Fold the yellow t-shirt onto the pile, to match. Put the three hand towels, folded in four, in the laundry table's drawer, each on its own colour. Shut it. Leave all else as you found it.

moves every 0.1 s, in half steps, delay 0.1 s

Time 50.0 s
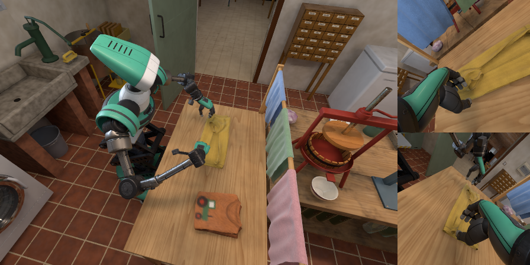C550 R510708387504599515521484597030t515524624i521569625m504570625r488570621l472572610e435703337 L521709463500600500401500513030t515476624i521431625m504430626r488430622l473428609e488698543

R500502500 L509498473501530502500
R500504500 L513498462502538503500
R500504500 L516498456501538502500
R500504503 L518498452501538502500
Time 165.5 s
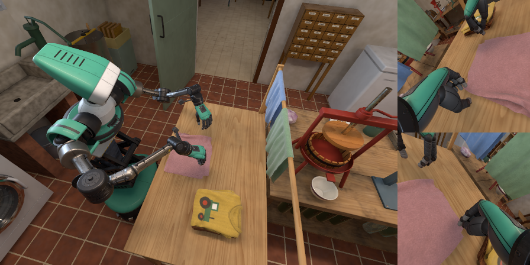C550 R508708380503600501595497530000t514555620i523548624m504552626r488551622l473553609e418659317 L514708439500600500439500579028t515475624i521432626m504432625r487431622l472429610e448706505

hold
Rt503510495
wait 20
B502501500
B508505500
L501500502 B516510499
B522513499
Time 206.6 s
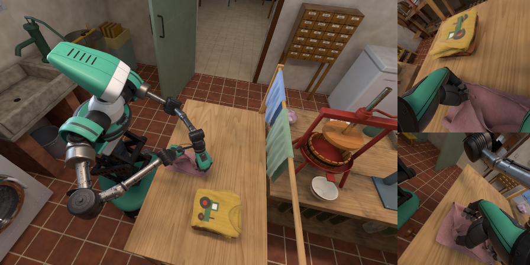C550 R476720386502600505524495597050t515514624i521579625m504579625r488580621l472582609e408673307 L512725374491599514447483583000t513464626i519449626m503452626r487453622l472451609e469691462

R498530501
R498524501
R500518500
R500510500
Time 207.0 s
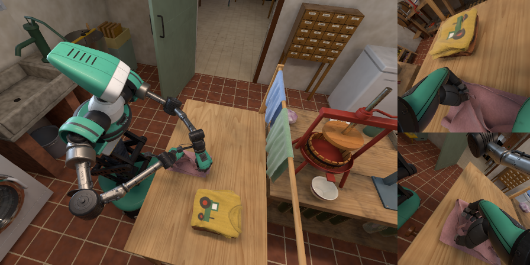C550 R476726386502600505524495597050t515514624i521579625m504579625r488580621l472582609e407676307 L512725374491599514447483583000t513464626i519449626m503452626r487453622l472451609e469691462

hold
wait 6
Rt500506500i500495500m500495500r500495500l500496500
hold
Ri500495500m500495500r500495500l500496500
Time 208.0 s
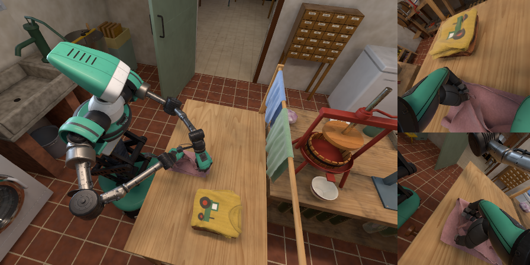C550 R476727386502600505524495597048t515515624i521578625m504578625r488579621l472581609e407676307 L512725374491599514447483583000t513464626i519449626m503452626r487453622l472451609e469691462

Rt500504500i500495500m500495500r500495500l500496500
Rt500504500i500495500m500495500r500495500l500496500
Ri500496500m500495500r500495500l500496500
Rt500504500i500496500m500495500r500495500l500496500
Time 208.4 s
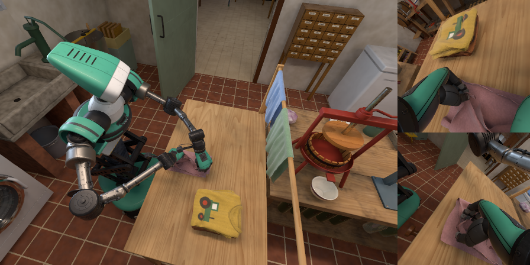C550 R476727386502600505524495597035t515521624i521571625m504571625r488572622l472575609e407676307 L512725374491599514447483583000t513464626i519449626m503452626r487453622l472451609e469691462

Rt500504500i500496500m500495500r500495500l500495500
Rt500504500i500496500m500495500r500495500l500495500
Rt500504500i500495500m500495500r500495500l500495500
Rt500504500i500495500m500495500r500495500l500495500
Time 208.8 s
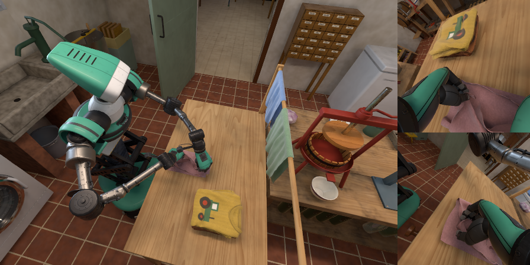C550 R476727386502600505524495597025t515526624i521566625m504565626r488566622l472570609e407676307 L512725374491599514447483583000t513464626i519449626m503452626r487453622l472451609e469691462

Rt500505500i500495500m500495500r500495500l500494500
Rt500505500i500495500m500494500r500495500l500494500
Rt500505500i500495500m500494500r500495500l500494500
Rt500505500i500495500m500494500r500495500l500494500
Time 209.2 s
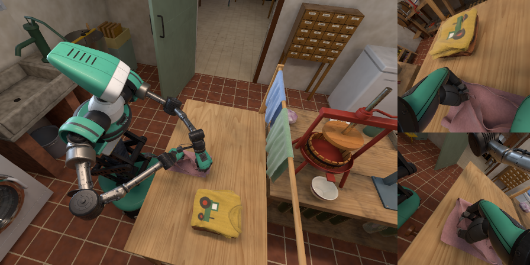C550 R476727386502600505524495597014t515531624i521561625m504559626r488560622l472563609e407676307 L512725374491599514447483583000t513464626i519449626m503452626r487453622l472451609e469691462

Rt500505500i500495500m500494500r500495500l500494500
Rt500505500i500495500m500494500r500495500l501494500
Rt500505500i500494500m500494500r500495500l501494500
Rt500506500i500494500m500495500r500495500l500494500
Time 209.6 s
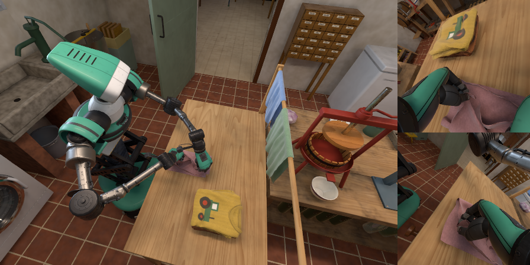C550 R476727386502600505524495597003t515536625i521555626m504552626r488554622l472556610e407676307 L512725374491599514447483583000t513464626i519449626m503452626r487453622l472451609e469691462

Rt500507500i500494499m500496499r500495500
Rt500509499i500494498
Rt500509497
Rt501513495i499492497m501494497
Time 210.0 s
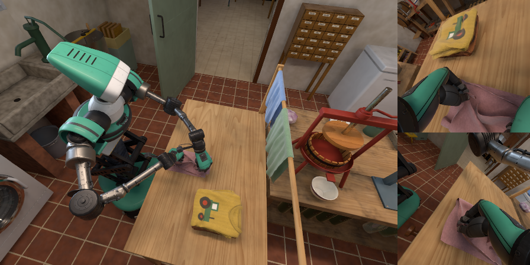C550 R476727386502600505524495597000t515537626i522551626m504550627r487548622l472550610e407676307 L512725374491599514447483583000t513464626i519449626m503452626r487453622l472451609e469691462

R497500500t501516494i498491496
Rt501516495
Ri499492497
hold
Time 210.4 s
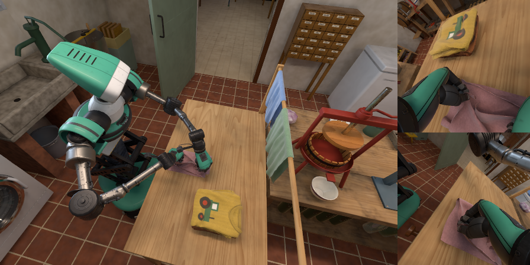C550 R475727386502600505524495597000t515537626i521551626m504550627r487547622l472549610e407676307 L512725374491599514447483583000t513464626i519449626m503452626r487453622l472451609e469691462

hold
R498498497509498498500 L502500499503504500500
R492496493517498496500t501521493i499489496m500492496 L504500499504508502500
R487496490522498495500t502523491i498488495 L506498498504510502500
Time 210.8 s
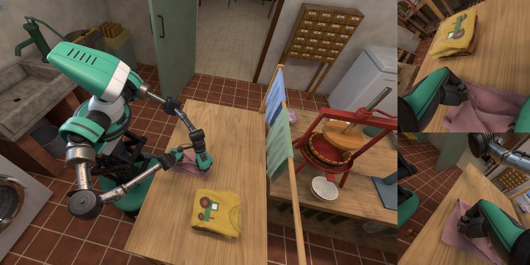C550 R475727386503600508523491597000t515537626i522551626m504550627r487547622l472549610e406677307 L512725374491598516448482584000t513464626i519449626m503452626r487453622l472451609e469691462

R484498492522498495500 L507498497504510502500
R484496492522498495500 L509500498504510502500e503480485
R484498492520498497500 L510502500504510502500e504476486
R485496491519498495500 L509500498504510502500e502476486
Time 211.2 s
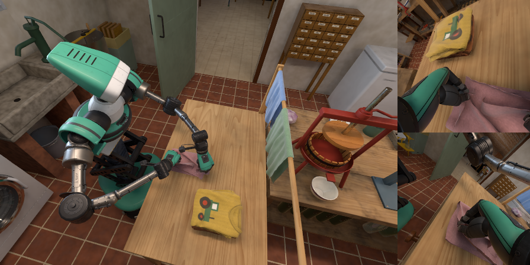C550 R472726385506597524522476595000t514538625i520551626m503549627r487547622l472549610e399678304 L514725374491598519455478587000t513464626i519449626m503452626r487453622l472451609e469688458

R485498494521498494500 L509500498504510502500e500478484
R488498494522498495500 L507500499504508502500e500480484
R491498495520498497500 L504500499504508502500
R495498497513500497500 L502498499
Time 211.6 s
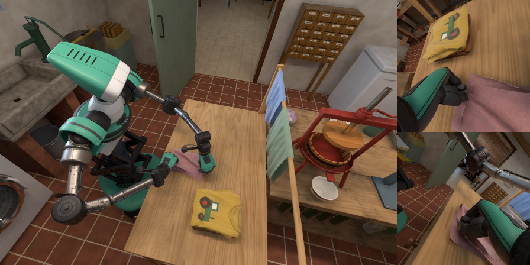C550 R470726384509593536519463591000t514538625i520551626m503549627r487547622l472549610e393680303 L516726374490597523460475588000t513464626i519449626m503452626r487453622l472451609e469684456

hold
hold
hold
hold
hold
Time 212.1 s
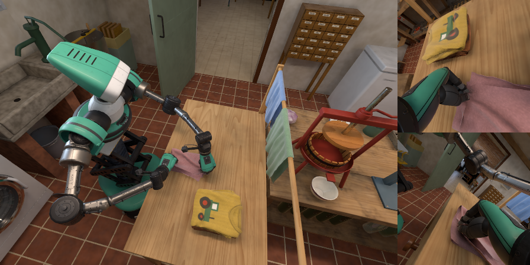C550 R469725384510591541519458589000t514538625i520551626m503549627r487547622l472549610e391680303 L516726373490597524463474589000t513464626i519449626m503452626r487453622l472451609e469683454

R499498498494498502500t502519493i500490496m502495496r500502500l500501500 L502498499496502498500t504479493i501511496m501503498r500498500l500499501e505496509
R498498497487498503500t501507497i501501500m501505499r499510501l499507500 L502498496492502496500t503492496i502499499m501494499r500490501l499492501e508498517
R499498496483500504500t501492499i501513501m501512500r500515500l499518501 L503500495489500496500t502506498i502487500m501485500r500485500l499483501
R498500494484500505500t500487499i500512499m501514499r500516500l500519500 L502502493489500496500t501512499i501483500m501482500r500484500l500480500
